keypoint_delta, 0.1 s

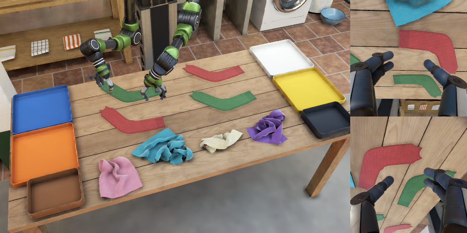R -376 1193 1290, 0 100 0, -72 0 69, 59, tips 0 -38 145, 12 37 146, -12 37 146. L -114 1191 1210, 0 100 0, -97 0 -23, 59, tips 0 39 145, 12 -37 146, -12 -37 146. Base. Camera 1393, 0 74 67, 100 0 0

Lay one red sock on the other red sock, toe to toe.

R501528500502500496496500502t500500500i500500500m500500500 L500528499496500500505500502t500500500i500500500m500500500
